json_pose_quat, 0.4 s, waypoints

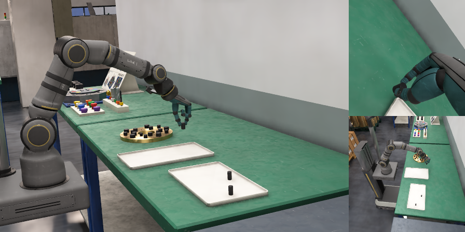R 572 88 81, 0 0 -100, 100 10 0, 4, tips 13 28 105, 13 50 105, 6 37 55. Base. Camera -62 -1412 441, 37 91 -20, 92 -38 -5
{"arm": {"position": [0.572, 0.088, 0.081], "rotation": [0.001, 0.672, 0.741, 0.000], "gripper": 0.004, "thumb": [0.013, 0.028, 0.105], "index": [0.013, 0.050, 0.105], "middle": [0.006, 0.037, 0.055]}, "base": [0.000, 0.000, 0.000]}

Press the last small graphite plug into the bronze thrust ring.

{"arm": {"position": [0.528, 0.244, 0.077], "rotation": [0.000, 0.607, 0.795, 0.000], "gripper": 0.000, "thumb": [0.013, 0.034, 0.103], "index": [0.014, 0.044, 0.103]}}
